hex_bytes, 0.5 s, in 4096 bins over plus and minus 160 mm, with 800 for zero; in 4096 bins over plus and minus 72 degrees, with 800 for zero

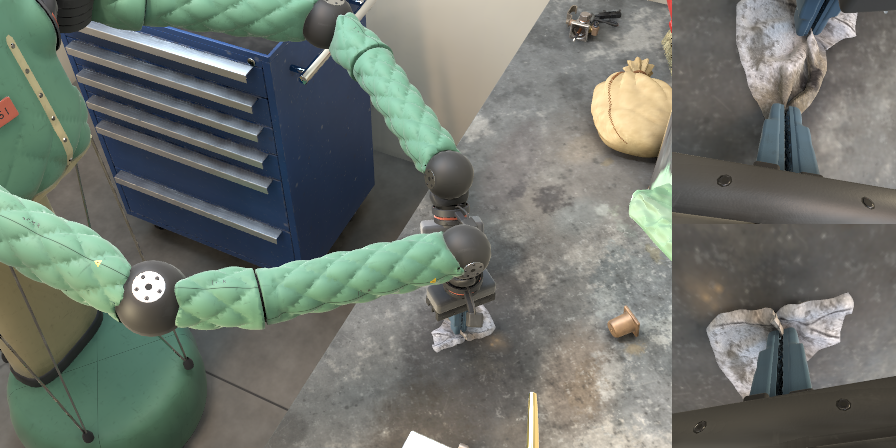R 130 1297 892, 0 100 0, -93 -1 -38, 2. L 131 1294 987, 2 85 -53, -100 0 -5, 3. Camera 1310, -5 75 66, 100 7 0

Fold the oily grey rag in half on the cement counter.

563A8152E8087FB9C8FFF803A654B376F8018F8F51
